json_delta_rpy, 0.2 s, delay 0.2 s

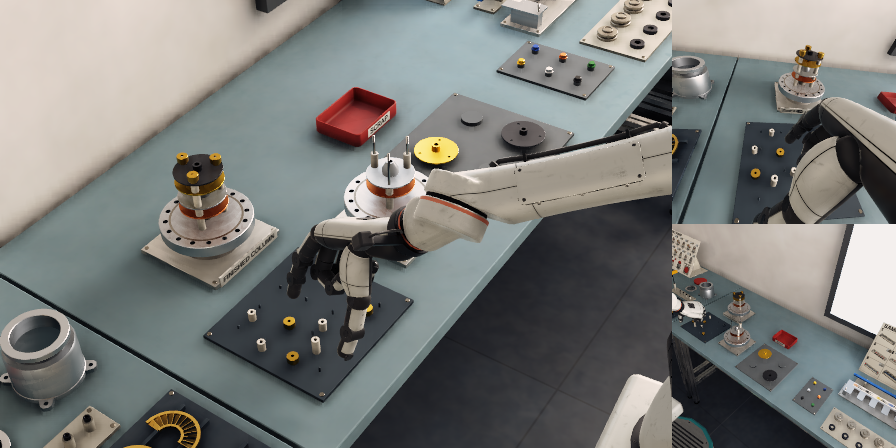R 560 174 76, 19 37 -91, 89 -46 0, 80, tips 22 -4 176, 21 134 178, 9 62 105, -14 57 93, -30 56 84. Base. Camera 3 968 1079, 41 -63 -66, -86 -51 -5

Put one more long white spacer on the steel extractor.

{"arm": {"position": {"x": -0.1, "y": 0.0, "z": -6.7}, "rotation": {"roll": 0.0, "pitch": 0.0, "yaw": -0.6}, "grip": 0.37, "thumb": {"thumb_x": 0.0, "thumb_y": 9.2, "thumb_z": 0.1}, "index": {"index_x": 0.0, "index_y": -6.8, "index_z": 0.0}}}
